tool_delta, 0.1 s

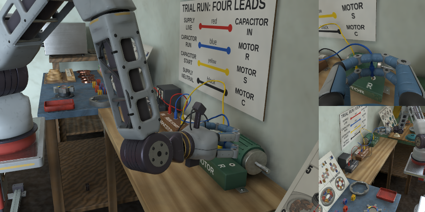R 169 277 656, 77 13 62, 63 0 -78, 0, tips 18 -5 130, 18 5 130, -18 10 130, -18 -9 129. Base. Camera 404, 0 29 96, 100 0 0

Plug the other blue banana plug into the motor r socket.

R494503518485513502501t500519484i500471474m500472477r500527478 B500500500
